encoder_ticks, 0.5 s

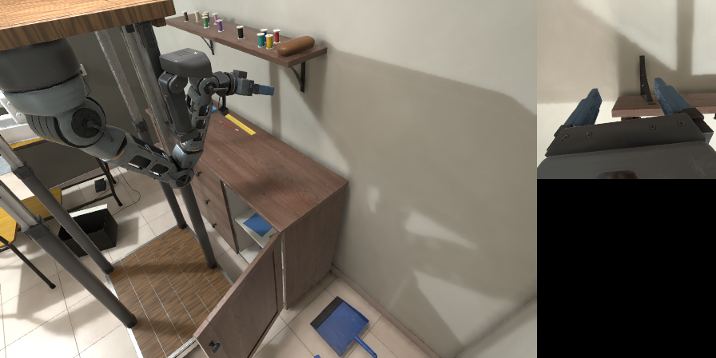R joints -117 29 32 137 -4 -96 -23, 306 557 1252, -1 92 -40, -99 -7 -13, 94. Torso joints 481. Camera 1036 9 1650, -59 45 -67, 64 76 -5
716,2378,2407,3611,2000,956,1789,94,481

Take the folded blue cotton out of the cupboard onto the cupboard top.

662,2151,2411,3595,1993,1139,1795,94,480
